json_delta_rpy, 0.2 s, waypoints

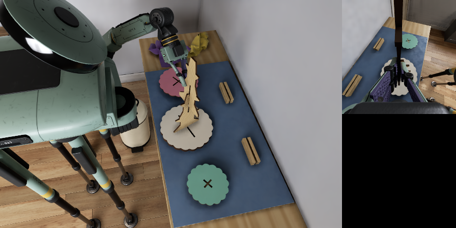R 490 73 304, 24 -66 -71, -94 -34 0, 5. Base. Camera 313 -532 999, 11 55 -82, 98 -19 0

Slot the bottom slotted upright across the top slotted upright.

{"arm": {"position": {"x": 0.0, "y": 0.0, "z": -15.5}, "grip": 0.00}}
